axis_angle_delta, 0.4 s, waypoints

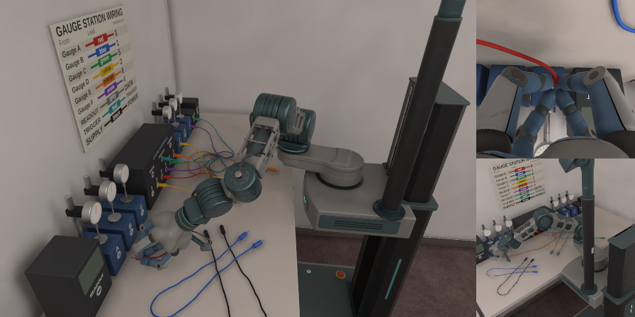R 601 406 928, 72 8 -69, 41 76 51, 7, tips 0 -17 156, 17 0 156, 0 9 152, -9 0 152. Base. Camera 287 956 1566, 11 -85 -52, -99 -13 0

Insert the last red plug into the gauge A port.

position: 3.0 -0.7 -0.5; rotation: 0.00 0.00 -1.00 5.0; gripper: 0.0; thumb: 0.0 0.4 -0.2; index: -0.9 0.0 -0.5; middle: 0.0 -0.1 -0.1; ring: 0.1 0.0 -0.1
base: 0.0 0.0 0.0
